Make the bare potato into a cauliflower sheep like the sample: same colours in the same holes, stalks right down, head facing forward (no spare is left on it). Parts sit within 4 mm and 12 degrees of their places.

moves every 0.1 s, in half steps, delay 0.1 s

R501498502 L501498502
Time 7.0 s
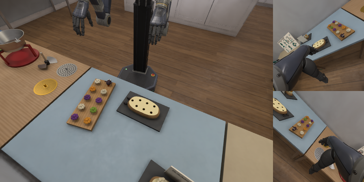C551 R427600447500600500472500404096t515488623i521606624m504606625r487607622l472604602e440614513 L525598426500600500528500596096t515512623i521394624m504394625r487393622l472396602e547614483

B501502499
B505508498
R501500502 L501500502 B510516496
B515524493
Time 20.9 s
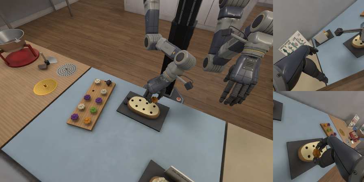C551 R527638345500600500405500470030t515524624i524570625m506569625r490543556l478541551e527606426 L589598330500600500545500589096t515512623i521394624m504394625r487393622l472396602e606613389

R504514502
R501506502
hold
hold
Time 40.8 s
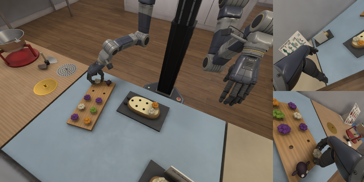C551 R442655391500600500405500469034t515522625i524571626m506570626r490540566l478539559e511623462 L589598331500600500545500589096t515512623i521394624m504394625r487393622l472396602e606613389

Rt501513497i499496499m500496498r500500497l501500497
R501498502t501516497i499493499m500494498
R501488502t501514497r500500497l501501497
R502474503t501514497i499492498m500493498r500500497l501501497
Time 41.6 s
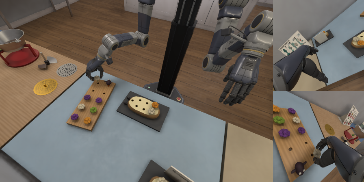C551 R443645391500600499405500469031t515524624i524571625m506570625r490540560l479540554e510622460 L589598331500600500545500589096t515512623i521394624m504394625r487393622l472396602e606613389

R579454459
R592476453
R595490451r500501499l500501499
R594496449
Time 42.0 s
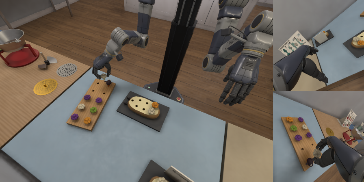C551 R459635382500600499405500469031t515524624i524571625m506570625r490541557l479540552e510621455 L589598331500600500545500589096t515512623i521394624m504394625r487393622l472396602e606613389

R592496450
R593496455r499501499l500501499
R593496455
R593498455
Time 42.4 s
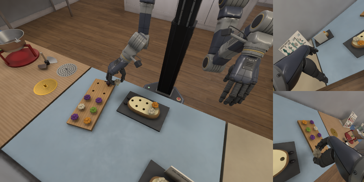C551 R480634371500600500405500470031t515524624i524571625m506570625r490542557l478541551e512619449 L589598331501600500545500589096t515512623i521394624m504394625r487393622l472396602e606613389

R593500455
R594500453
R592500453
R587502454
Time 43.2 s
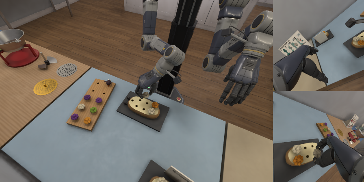C551 R517637351500600500405500470031t515524624i524571625m506570625r490542556l478542551e522611431 L589598330500600500545500589096t515512623i521394624m504394625r487393622l472396602e606613389

R504520499
R498512501
hold
hold
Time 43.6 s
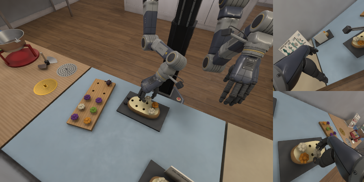C551 R519642350500600500405500469031t515524624i524571625m506570625r490542556l478542551e523611432 L589598331500600500545500589096t515512623i521394624m504394625r487393622l472396602e606613389

hold
R500500503
hold
R500502503
R500506503
R500510503
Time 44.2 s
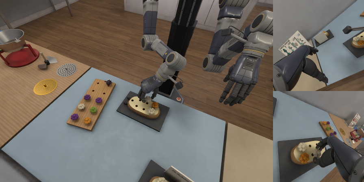C551 R519642350500600500405500469031t515524624i524571625m506570625r490542556l478542551e523611432 L589598331500600500545500589096t515512623i521394624m504394625r487393622l472396602e606613389

R500510503
R500510503
R498508501t500513497r500501500
R498508501
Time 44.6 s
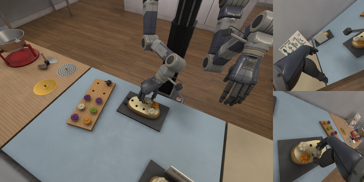C551 R519645350500600500405500469031t515524624i524571625m506570625r490542556l478542551e523611432 L589598331500600500545500589096t515512623i521394624m504394625r487393622l472396602e606613389

R498508501
R498508501
R498508501
R500508503
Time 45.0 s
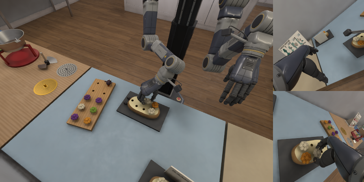C551 R519647349500600500405500469031t515524624i524570625m506570625r490543556l478542551e523611432 L589598331500600500545500589096t515512623i521394624m504394625r487393622l472396602e606613389

R500508503
hold
hold
R500500503
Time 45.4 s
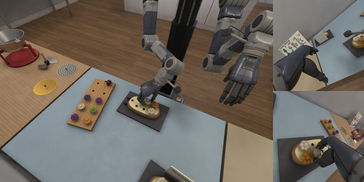C551 R519649349500600500405500469031t514524624i524570625m506570625r490543556l478542551e523612433 L589598331500600500545500589096t515512623i521394624m504394625r487393622l472396602e606613389

hold
hold
hold
R498500504
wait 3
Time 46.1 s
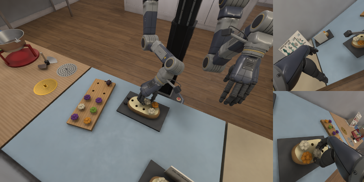C551 R519649350500600500405500469031t514524624i524570625m506570625r490543556l478542551e523612433 L589598331500600500545500589096t515512623i521394624m504394625r487393622l472396602e606613389

Rt501507499i500496499m500496499
Rt500499500i500499500m500499500
Rt500499500i500502500m500502500
Rt500498500i500503500m500503500
Rt500497500i500504500m500504500
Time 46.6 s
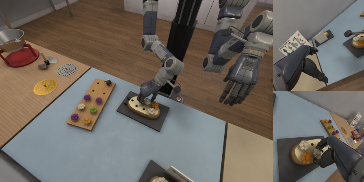C551 R519649350500600500405500469034t514522624i524572625m506571625r490543556l478542551e523612433 L589598331500600500545500589096t515512623i521394624m504394625r487393622l472396602e606613389

R498500501t500494500i500506500m500505500r500499502l500499501
Ri500504500m500504500r500499504l501498505
Rl500499504
R500498503m500501500r500499506l501498504
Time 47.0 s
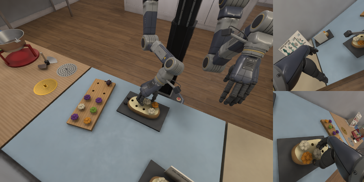C551 R518649350500600500405500469045t514517624i524577625m506577625r490542559l479540554e523612433 L589598330500600500545500589096t515512623i521394624m504394625r487393622l472396602e606613389

Rt501500500l500499504
R500492503r500499504l500500504
R500482503r500500502
R497466502r500500502
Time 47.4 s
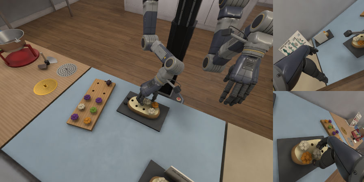C551 R519648350500600500405500469046t515516624i524577625m506577625r490540565l478539558e523612433 L589598331500600500545500589096t515512623i521394624m504394625r487393622l472396602e606613389

R490446502l501500501e488492486
R463444506
R426460510
R400482511
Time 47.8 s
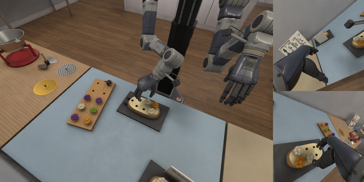C551 R513638350500600499405500469046t515516624i524577625m506577625r490541566l479539560e520611431 L589598330500600500545500589096t515512623i521394624m504394625r487393622l472396602e606613389

R392496510
R389504509
R392506510
R395506510
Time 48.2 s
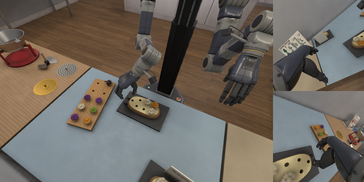C551 R489637352501600500405501469046t515516624i524577625m506577625r490541566l479539560e513612434 L589598331500600500545500589096t515512623i521394624m504394625r487393622l472396602e606613389

R396506512
R397506514
R401508508
R411514506
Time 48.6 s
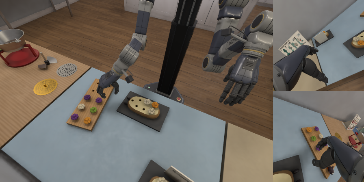C551 R466639354501600500405501469046t515516624i524577625m506577625r490541566l479539560e506613436 L589598331500600500545500589096t515512623i521394624m504394625r487393622l472396602e606613389

R426518506
R449522507
R472524505
R486520505
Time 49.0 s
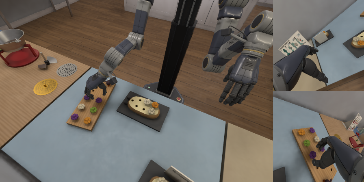C551 R452643354501600500405501469046t515516624i524577625m506577625r490541566l479539560e501611436 L589598331500600500545500589096t515512623i521394624m504394625r487393622l472396602e606613389

R495514503
R500508503
hold
hold
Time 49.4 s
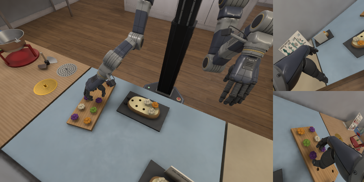C551 R450646355501600500405500469046t515516624i524577625m506577625r490541566l479539560e501612437 L589598331500600500545500589096t515512623i521394624m504394625r487393622l472396602e606613389

hold
hold
hold
R501496502
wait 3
R502504503
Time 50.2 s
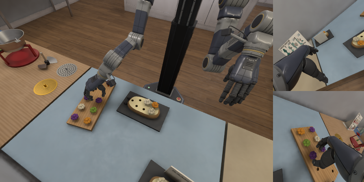C551 R451646355500600500405500469046t515516624i524577625m506577625r490541566l479539560e501612437 L589598331500600500545500589096t515512623i521394624m504394625r487393622l472396602e606613389

R504512502
R503524500
R501532502
R501530502
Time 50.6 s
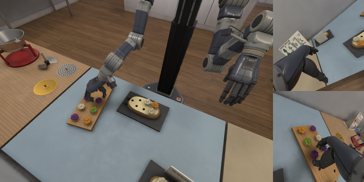C551 R451650355501600500405500469046t515516624i524577625m506577625r490541566l479539560e501612437 L589598331500600500545500589096t515512623i521394624m504394625r487393622l472396602e606613389

R501522502
R501514502
R500506503
R500502503
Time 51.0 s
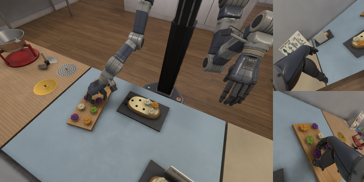C551 R451655354500600500405500469046t515516624i524577625m506577625r490541566l479539560e502613438 L589598331500600500545500589096t515512623i521394624m504394625r487393622l472396602e606613389

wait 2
R501498502
Rt500504500i500496500m500496500
Rt500505500i500495500m500495500
Rt500505500i500495500m500495500
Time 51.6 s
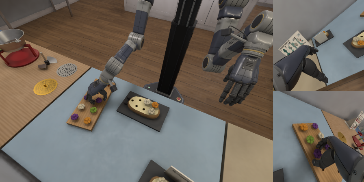C551 R451655355500600500405500469044t515517624i524577625m506576625r490541566l479539560e502613438 L589598331500600500545500589096t515512623i521394624m504394625r487393622l472396602e606613389

Rt500504500i500495500m500495500
Rt500504500i500495500m500495500
Rt500499500i500495500m500500499
Rt500504499i500499500m500499499
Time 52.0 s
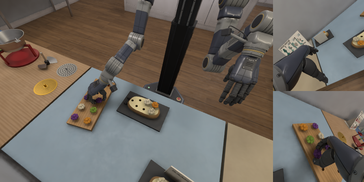C551 R451655355500600500405500469034t515521625i524570625m506571626r490541566l479539560e502613438 L589598331500600500545500589096t515512623i521394624m504394625r487393622l472396602e606613389

Rt500510498i499498499m500496499r500500498l500500498
Rt501515497i499496499m500494499r500500497
Rt501510498i499496499m500495499r500500497l500500497
R500496503i499495499m500494498r500500497
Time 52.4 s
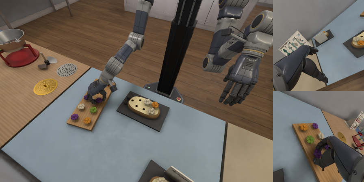C551 R451655355500600500405500469032t515523624i524570625m506571625r490541564l479539558e502613438 L589598331500600500545500589096t515512623i521394624m504394625r487393622l472396602e606613389

R500486503r500500497l501501498
R501472502r500500497l501501498
R503450500
R512430499t501510498r500501497l500500498
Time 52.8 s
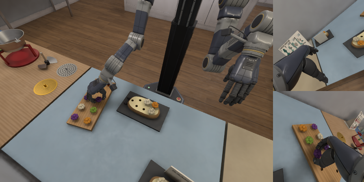C551 R451652355500600500405500469032t515523624i523570625m506570625r490541561l479540555e502612438 L589598331500600500545500589096t515512623i521394624m504394625r487393622l472396602e606613389

R539424492
R568434489t501511498i500495499m500494498r500501497l500500498
R589456484t501513498i500494499m499493498l500501498
R598476480t501514497i499493499m499492498r500501498
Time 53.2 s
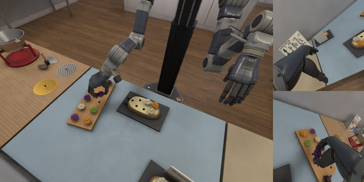C551 R459637353500600499405500469032t515523624i524570625m507570625r490542558l479540553e503611435 L589598331501600500545500589096t515512623i521394624m504394625r487393622l472396602e606613389

R604490478l500501499
R604496478r500501499
R603498479
R602498478
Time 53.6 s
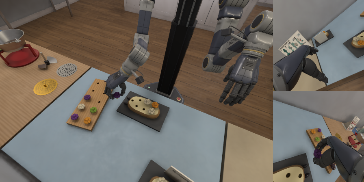C551 R482634348500600499405500469031t515523624i523569626m506570625r490542556l478542551e510610431 L589598331500600500545500589096t515512623i521394624m504394625r487393622l472396602e606613389

R600500476
R594504478
R579514481
R564524487
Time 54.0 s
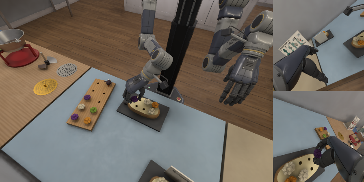C551 R504635342500600500405500469031t515523624i523569626m506570625r490543556l478542551e518607426 L589598331500600500545500589096t515512623i521394624m504394625r487393622l472396602e606613389

R539528492
R518528497
R506522501
R502512503
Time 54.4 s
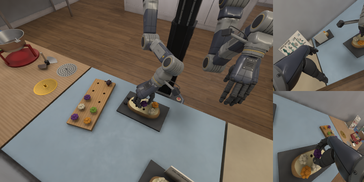C551 R513641340500600500405500469031t515523624i523569626m506570625r490543556l478542551e522605424 L589598330500600500545500589096t515512623i521394624m504394625r487393622l472396602e606613389

hold
hold
hold
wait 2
R496500505
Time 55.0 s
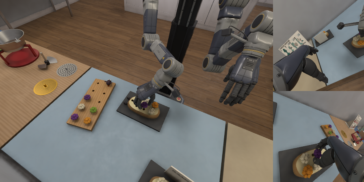C551 R514642340500600500405500469031t515523624i523569626m506570625r490543556l478542551e522605425 L589598330500600500545500589096t515512623i521394624m504394625r487393622l472396602e606613389

Rt500513497
hold
hold
R498500501
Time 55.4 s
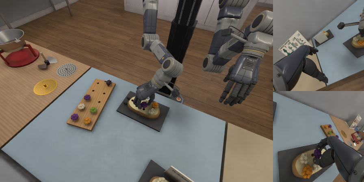C551 R514643340500600500405500469031t515523624i523569626m506570625r490543556l478542551e522606425 L589598331500600500545500589096t515512623i521394624m504394625r487393622l472396602e606613389

R500504500
R500508500
R501508502
R501508502
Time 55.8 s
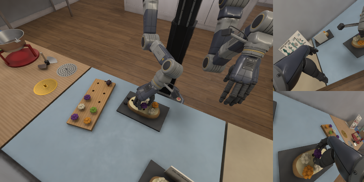C551 R514644340500600500405500469031t515523624i523569626m506570625r490543556l478542551e522606425 L589598330500600500545500589096t515512623i521394624m504394625r487393622l472396602e606613389

R501510502
R500508503
R498506504
R497506502
